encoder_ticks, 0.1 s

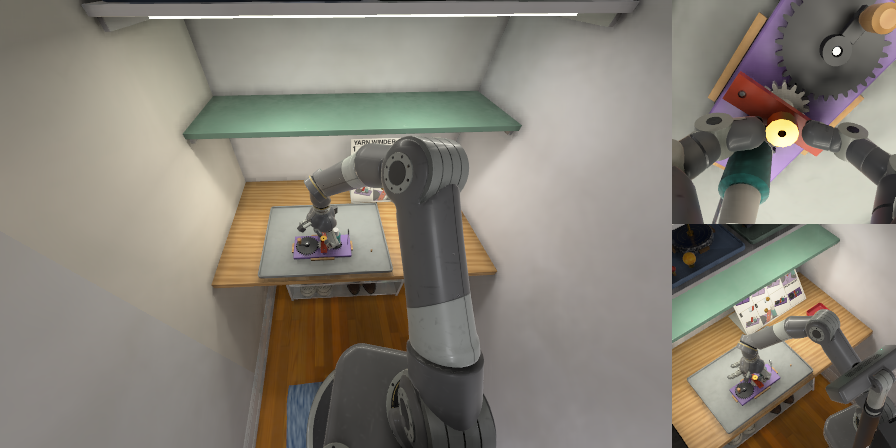R joints -15 41 24 96 -35 55 -14, 547 317 61, 0 1 -100, 68 73 1, 27, tips 0 -26 158, 30 119 162, 0 24 160, -30 125 157. Torso joints 780. Base. Camera 17 171 786, 65 12 -75, 18 -98 0
1872,2511,2316,3140,1648,2676,1890,27,0,-26,158,30,119,162,0,24,160,-30,125,157,780,0,0,2048

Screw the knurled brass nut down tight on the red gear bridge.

1875,2515,2321,3134,1645,2686,1863,17,0,-21,156,30,119,161,0,16,157,-30,119,162,780,0,0,2048
